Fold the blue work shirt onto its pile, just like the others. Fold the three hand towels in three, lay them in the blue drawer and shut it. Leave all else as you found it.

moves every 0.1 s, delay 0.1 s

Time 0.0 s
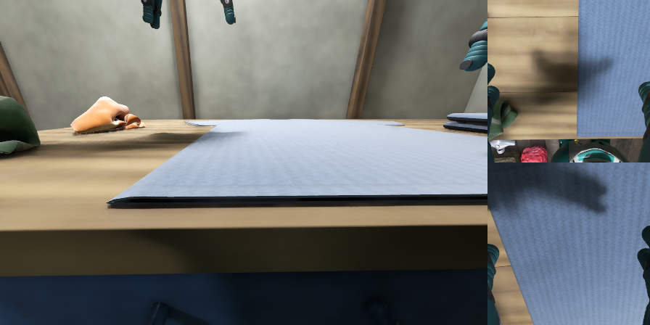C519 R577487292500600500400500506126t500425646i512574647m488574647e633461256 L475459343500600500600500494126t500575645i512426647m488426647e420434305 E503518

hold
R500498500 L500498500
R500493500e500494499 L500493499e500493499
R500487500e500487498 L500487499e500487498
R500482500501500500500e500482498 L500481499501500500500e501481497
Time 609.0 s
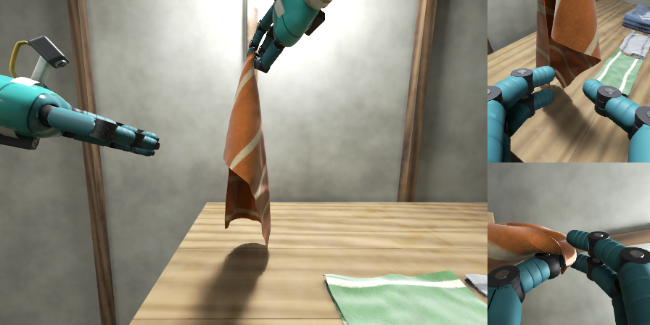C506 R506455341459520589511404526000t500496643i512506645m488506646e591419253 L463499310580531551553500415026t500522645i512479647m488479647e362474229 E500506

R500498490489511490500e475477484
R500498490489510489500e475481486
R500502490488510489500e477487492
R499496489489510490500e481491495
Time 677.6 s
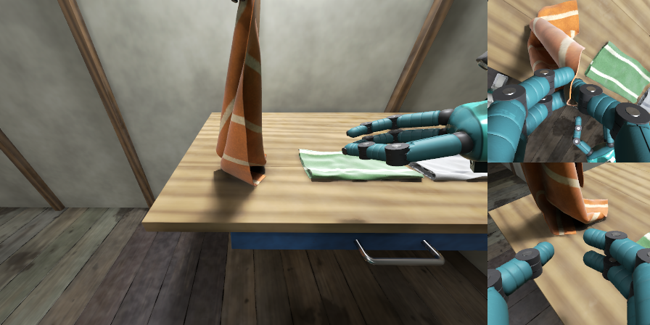C532 R542526304428540557562500579026t500478645i512521647m488521646e636471228 L499477328514596524585476546000t500506646i512497647m488495646e427449284 E500532

hold
hold
hold
hold
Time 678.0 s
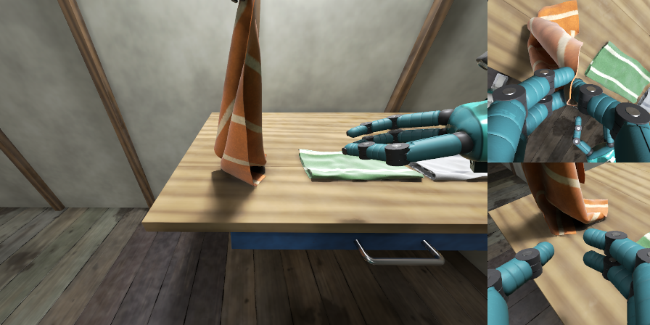C532 R542526304428540557562500579026t500478645i512521647m488521647e636471228 L499477328514596524585476546000t500506646i512497647m488495646e427449284 E500532

hold
hold
hold
hold
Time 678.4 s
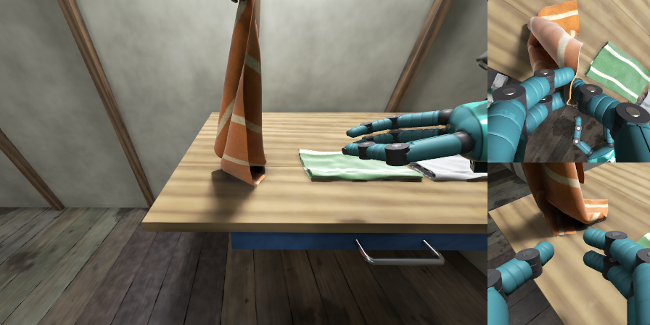C532 R542526304428540557562500579026t500478645i512521647m488521646e636471228 L499477328514596524585476546000t500506646i512497647m488495646e427449284 E500532

hold
hold
hold
hold
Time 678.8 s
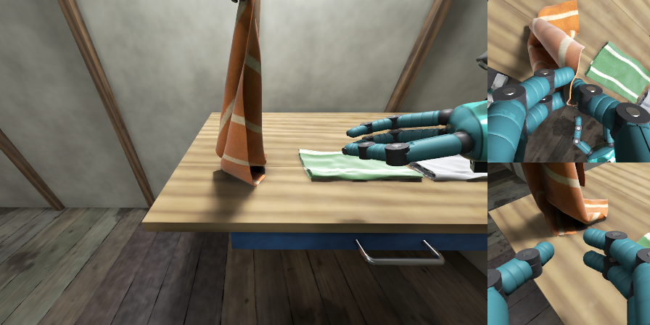C532 R542526304428540557562500579026t500478645i512521647m488521646e636471228 L499477328514596524585476546000t500506646i512497647m488495646e427449284 E500532

hold
hold
hold
hold
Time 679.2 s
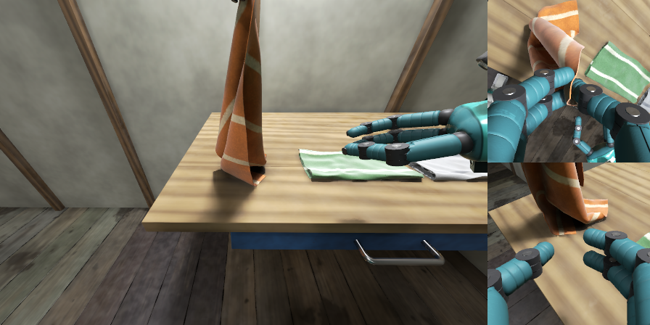C532 R542526304428540557562500579026t500478645i512521647m488521647e636471228 L499477328514596524585476546000t500506646i512497647m488495646e427449284 E500532

hold
hold
hold
hold
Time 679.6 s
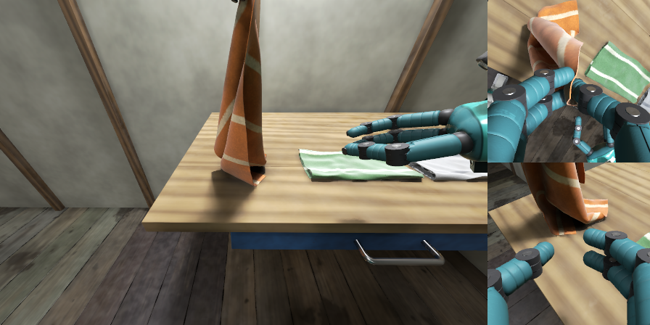C532 R542526304428540557562500579026t500478645i512521647m488521647e636471228 L499477328514596524585476546000t500506646i512497647m488495646e427449284 E500532

hold
R500498509501496499500
R500495519501492499500
R498492529502488500500e490490526
R495491534503485500500i500499500e485489534
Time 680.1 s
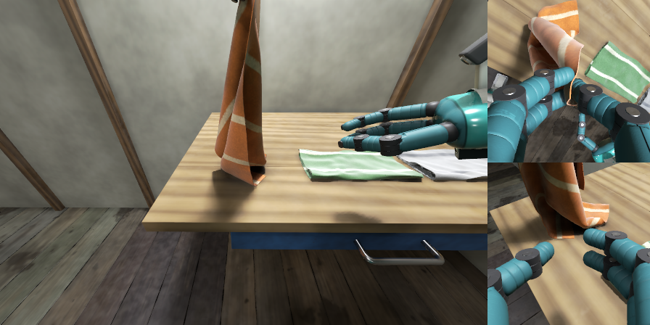C532 R542525308425540553557498582026t500478645i512521647m488521646e635469231 L499477328514596524585476546000t500506646i512497647m488495646e427449284 E500532

R493491536503484500500e481490539
R492493535503484499500e478492540
R490495533503485499500e475495539
R488494532503486500500e472496538
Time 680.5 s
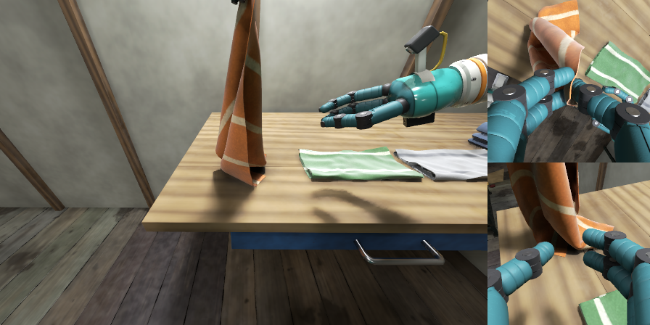C532 R539521325414538533533494594026t500478645i512520647m488521647e628465248 L499478328514596524585476546000t500506646i512497647m488495646e427449284 E500532

R484496530502488500500t500503499i500497499m500497499 L500500500
R481499529502489499500t500499500i500499500m500500501
R477498529502489499500t500503499i500498499m500498499
R475499526502489500500t500500501i500501500m500501500
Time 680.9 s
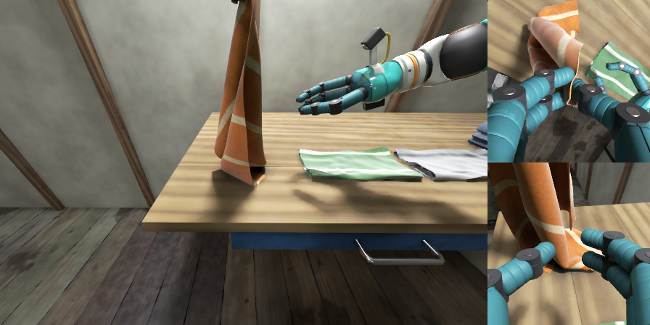C532 R531519337409538517514490598024t500479645i512519646m488520647e614466264 L499478328514596524585476546000t500506646i512497647m488495646e427449284 E500532

R478499520502492500500
R485499513501495500500
R492499507
hold
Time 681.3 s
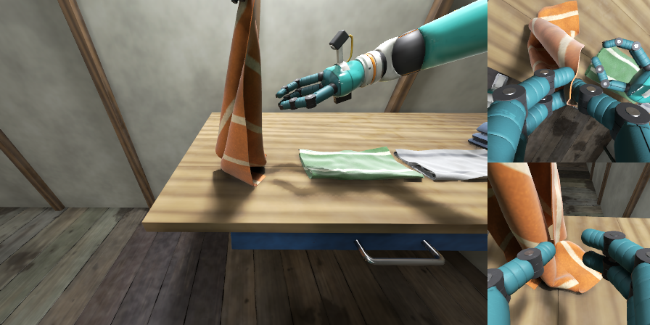C532 R523519345408537507503488599024t500479646i512520646m488520646e600470274 L499478328514596524585476546000t500506646i512497647m488495646e427449284 E500532

hold
hold
hold
hold
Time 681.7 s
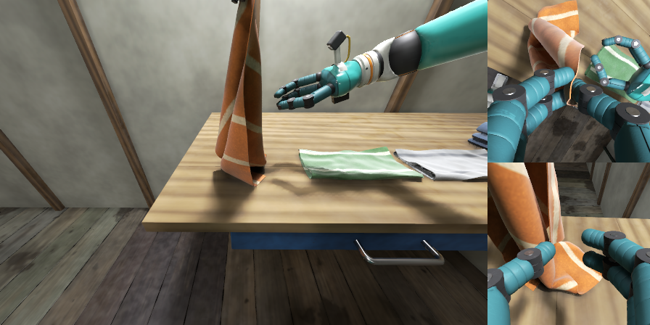C532 R522519345408537507503488599024t500479646i512520646m488520646e599470275 L499478328514596524585476546000t500506646i512497647m488495646e427449284 E500532

R501502500
hold
hold
hold
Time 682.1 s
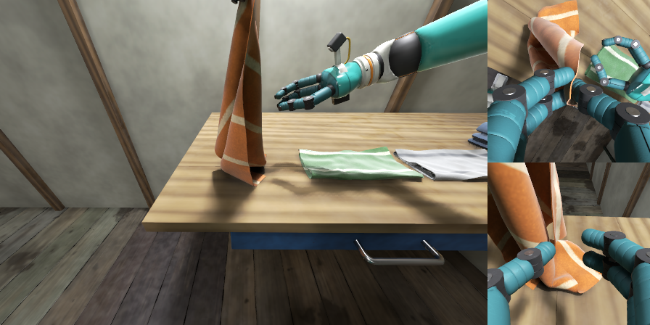C532 R523519345408537507503488599024t500479646i512520646m488520646e599471275 L499478328514596524585476546000t500506646i512497647m488495646e427449284 E500532

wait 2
R499501501 L500499503
R499502502499501500500 L500499506
R499504503498503501500 L500499508
R499505504497504501500 L500499510
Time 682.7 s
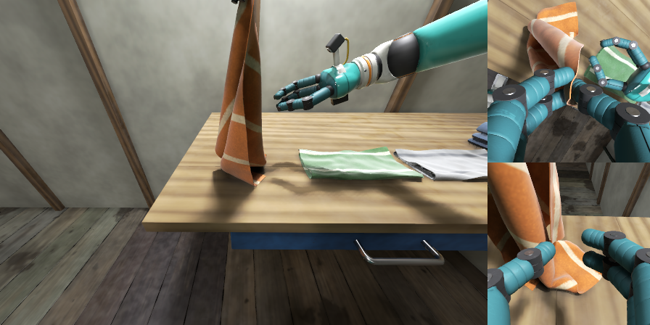C532 R522520346408537508504489599024t500479646i512520646m488520646e599471275 L499477329514596524585476546000t500506646i512497647m488495646e428449284 E500532

R498504503497504501500 L500499511
R499504503497504501500 L500499512
R499505503497504502500 L500499512
R499505504497504502500 L500499511
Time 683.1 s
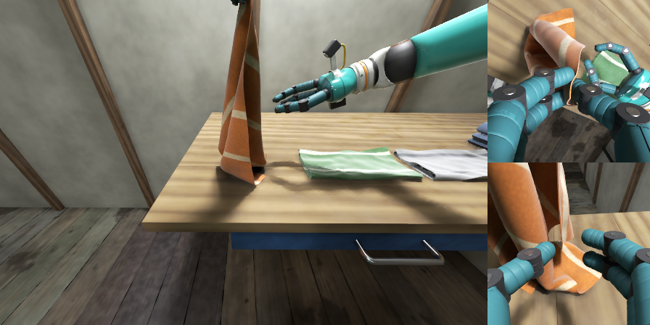C532 R522522347407536512511494599024t500479646i512520646m488520646e599472275 L499477334514596524585476546000t500506646i512497647m488495646e430448285 E500532

R499504504497504501500 L500499511
R499504503498503501500 L500498511
R499504502498503501500 L500498509
R499502502 L500499506
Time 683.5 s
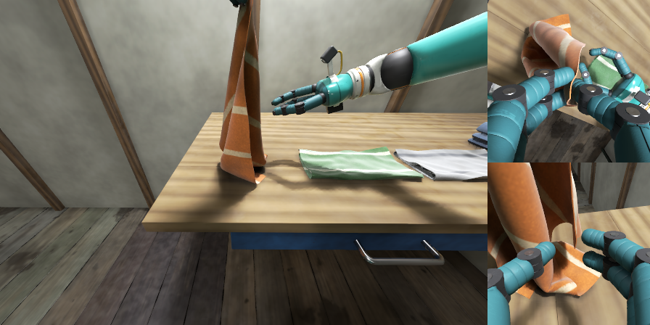C532 R521524349407535515516498599024t500479646i512520646m488520646e599474275 L499476339514596524585476546000t500506646i512497647m488495646e433448285 E500532

R500500501499501500500
hold
R500500500
hold
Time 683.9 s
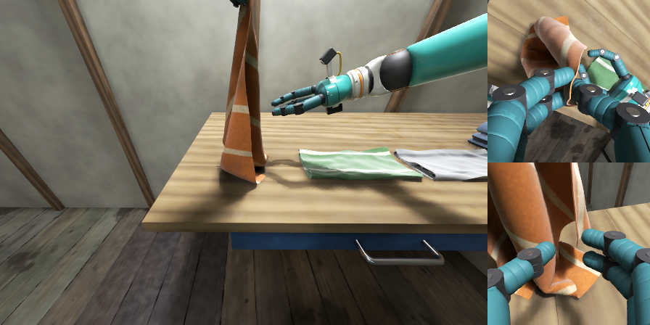C532 R521524349408535516517500598024t500479646i512520646m488520646e599474275 L499476340514596524585476546000t500506646i512497647m488495646e434447285 E500532

hold
hold
hold
hold
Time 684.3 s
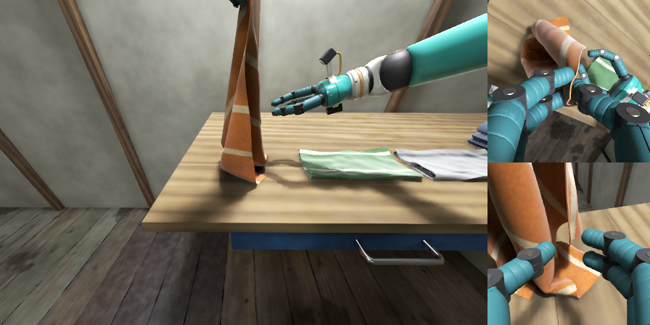C532 R521524349408535516517500598024t500479646i512520646m488520646e599474275 L499476340514596524585476546000t500506646i512497647m488495646e434447285 E500532

hold
hold
hold
hold
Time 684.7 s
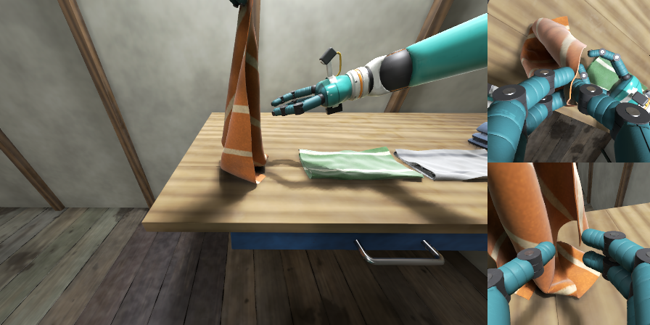C532 R521524349408535516517500598024t500479646i512520646m488520646e599474275 L499476340514596524585476546000t500506646i512497647m488495646e434447285 E500532

hold
hold
hold
hold
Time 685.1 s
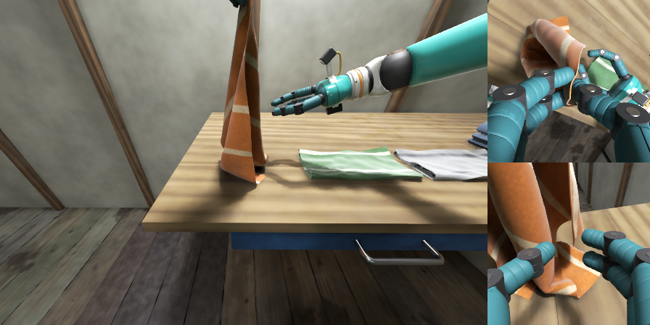C532 R521524349408535516517500598024t500479646i512520646m488520646e599474275 L499476340514596524585476546000t500506646i512497647m488495646e434447285 E500532

hold
hold
hold
hold
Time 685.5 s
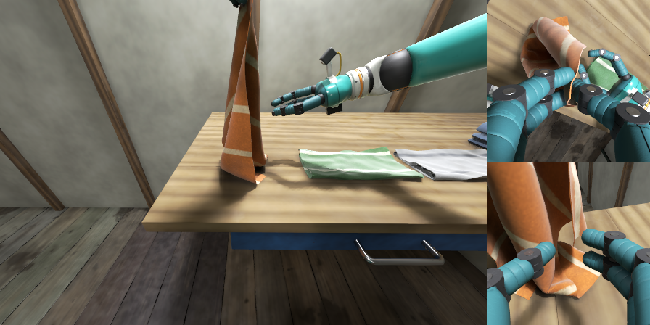C532 R521524349408535516517500598024t500479646i512520646m488520646e599474275 L499476340514596524585476546000t500506646i512497647m488495646e434447285 E500532

hold
hold
hold
hold
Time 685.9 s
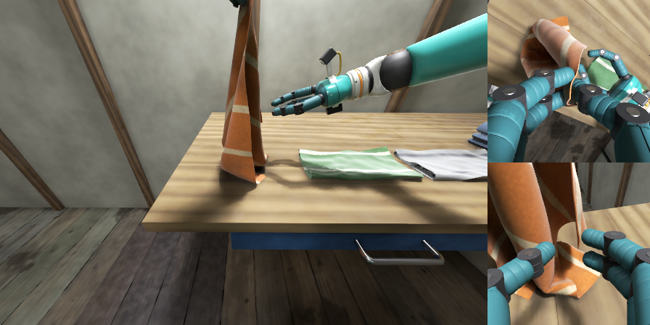C532 R521524349408535516517500598024t500479646i512520646m488520646e599474275 L499476340514596524585476546000t500506646i512497647m488495646e434447285 E500532

hold
hold
hold
hold
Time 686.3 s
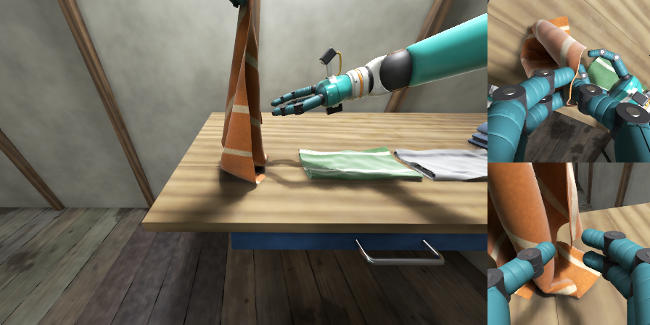C532 R521524349408535516517500598024t500479646i512520646m488520646e599474275 L499476340514596524585476546000t500506646i512497647m488495646e434447285 E500532

hold
hold
hold
hold
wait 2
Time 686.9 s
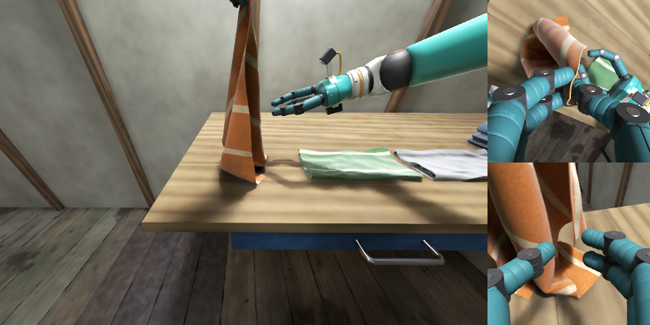C532 R521524349408535516517500598024t500479646i512520646m488520646e599474275 L499476340514596524585476546000t500506646i512497647m488495646e434447285 E500532

hold
R499500500
R497501502
R493503504
R489504506
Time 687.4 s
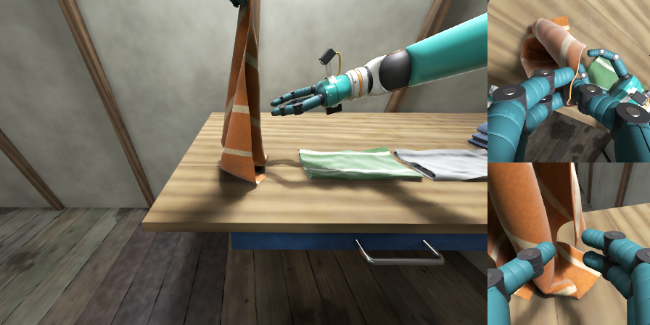C532 R521524350408535516517500598024t500479646i512520646m488520646e598475276 L499476340514596524585476546000t500506646i512497647m488495646e434447285 E500532

R487505507500501501500
R485505505
R485506504
R485505504
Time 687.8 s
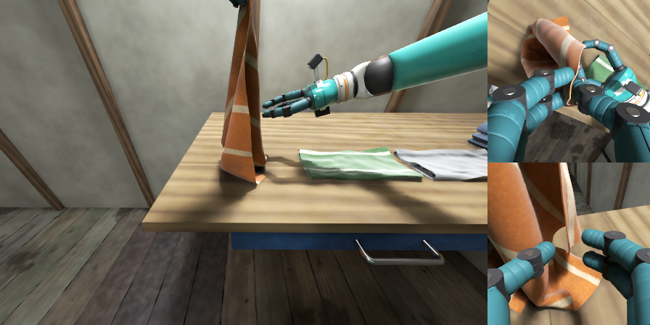C532 R515526352407534517518500598024t500479646i512520646m488520646e593477278 L499476340514596524585476546000t500506646i512497647m488495646e434447285 E500532

R486505503
R488505502
R492503501
R496501501
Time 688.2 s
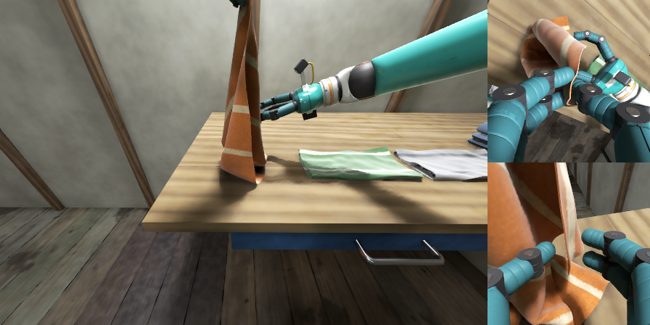C532 R509529354407534517518500598024t500479646i512520646m488520646e588479280 L499476340514596524585476546000t500506646i512497647m488495646e434447285 E500532

hold
hold
hold
Rt500502499
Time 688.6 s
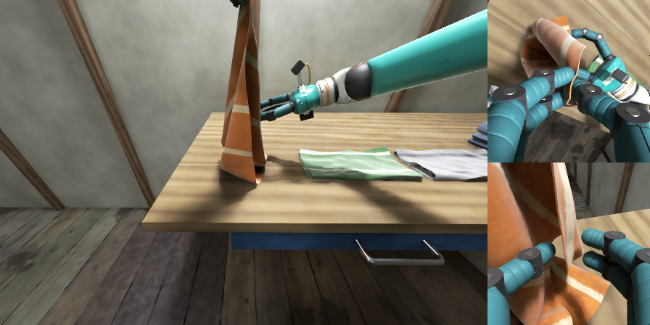C532 R508529354407534517518500598024t500479646i512520646m488520646e587480280 L499476340514596524585476546000t500506646i512497647m488495646e434447285 E500532

Rt500505499i500498500m500498500
R500500501t500504500
Rt500504500i500496500m500496500
Rt500504500i500496500m500496500
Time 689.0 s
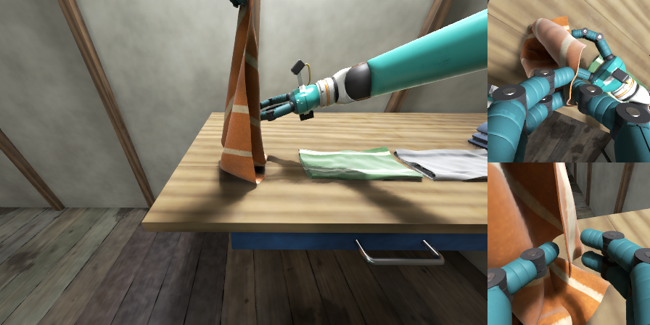C532 R508529354407534517518500598019t500483645i512518646m488519646e587480280 L499476340514596524585476546000t500506646i512497647m488495646e434447285 E500532

Rt500504500i500496500m500496500
Rt500504500i500496500m500496500
Rt500504500i500496500m500496500
Ri500496500m500496500
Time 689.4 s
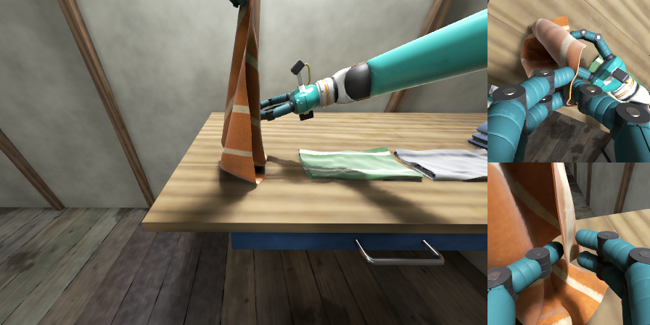C532 R508529354407534517518500598011t500487645i512514646m488515646e587480280 L499476340514596524585476546000t500506646i512497647m488495646e434447285 E500532

Ri500496500m500496500
Rt500502500i500499500m500499500
Rt500506498i500496499m500496499
Rt500501500i500499500m500499500
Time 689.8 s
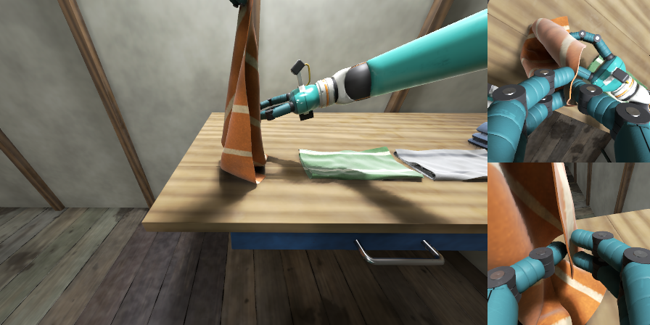C532 R508529354407534517518500598003t500490645i512510646m488511646e587480280 L499476340514596524585476546000t500506646i512497647m488495646e434447285 E500532

Rt500504498i500496499m500496499
Rt500507497i500494498m500494498
Ri500493497m500493497
Rt500508496i500493497m500493497
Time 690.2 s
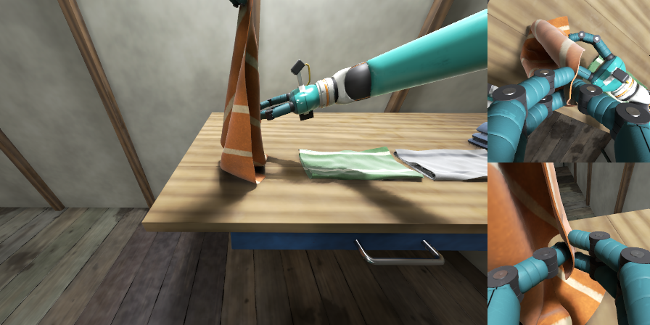C532 R508529354407534517518500598000t500494644i512507645m488508645e587480280 L499476340514596524585476546000t500506646i512497647m488495646e434447285 E500532

Rt500508496i500493497m500493497
hold
hold
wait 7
R503495500502503502500 L497496501500504501500
